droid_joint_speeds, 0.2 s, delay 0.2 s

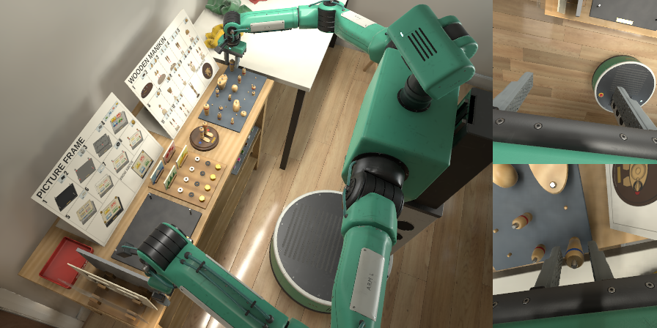R joints 63 44 -72 68 -107 82 116, 690 -393 53, 0 0 -100, 100 -6 0, 36. L joints 11 104 -4 106 105 -94 15, 437 563 366, 0 0 -100, 0 -100 0, 110. Torso joints 650. Base. Camera 245 717 1252, 15 -48 -86, -93 -36 4

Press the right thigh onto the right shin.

[0.00, -0.01, 0.00, -0.01, 0.00, 0.00, 0.00, 1.00, -0.01, 0.00, 0.00, 0.00, 0.00, 0.00, 0.00, 0.00, 0.000, 0.000, 0.000, 0.00]
